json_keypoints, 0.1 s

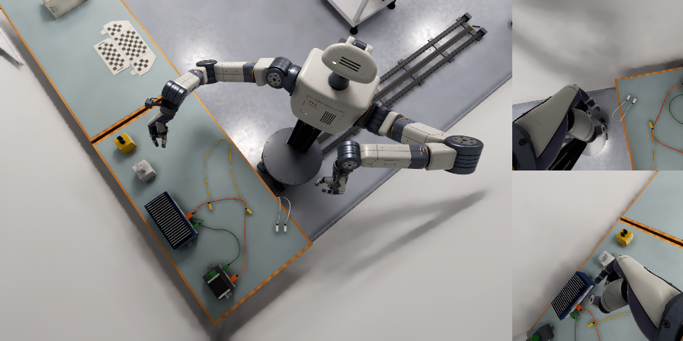R 545 -515 353, 72 44 -54, 14 -85 -51, 12, tips 15 28 124, 15 66 125, 6 43 74, -10 40 66, -21 39 59. L 419 125 406, 20 -47 -86, -14 -88 45, 13, tips 15 -27 124, 15 -67 126, 7 -43 74, -10 -40 66, -21 -39 59. Base. Camera 729 -51 1450, -24 -7 -97, -45 89 5
{"right": {"points": [458.6, -568.3, 418.0, 542.4, -501.8, 361.4, 546.9, -528.9, 345.1], "thumb": [15.5, 27.6, 124.2], "index": [15.2, 65.8, 125.2], "middle": [6.3, 43.4, 74.0], "ring": [-10.0, 40.1, 65.7], "little": [-21.4, 39.2, 59.5]}, "left": {"points": [394.5, 181.2, 509.3, 416.3, 110.3, 413.6, 421.0, 139.3, 398.8], "thumb": [15.3, -27.2, 124.4], "index": [14.8, -66.7, 125.5], "middle": [6.7, -43.4, 73.7], "ring": [-9.8, -40.2, 65.9], "little": [-21.3, -38.8, 59.4]}, "base": [0.0, 0.0, 0.000]}

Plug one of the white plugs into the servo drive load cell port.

{"right": {"points": [461.7, -519.8, 400.7, 543.8, -454.9, 339.9, 548.6, -482.3, 325.3], "thumb": [15.4, 27.7, 124.2], "index": [15.0, 65.7, 125.2], "middle": [6.2, 43.6, 73.3], "little": [-21.2, 39.3, 59.6]}, "left": {"points": [395.1, 182.0, 509.4, 416.9, 111.4, 413.5, 421.5, 139.7, 399.1], "thumb": [15.6, -26.7, 124.5], "index": [15.2, -66.5, 125.6], "middle": [5.8, -43.2, 73.3], "ring": [-9.9, -40.2, 65.8], "little": [-21.0, -38.8, 59.4]}}
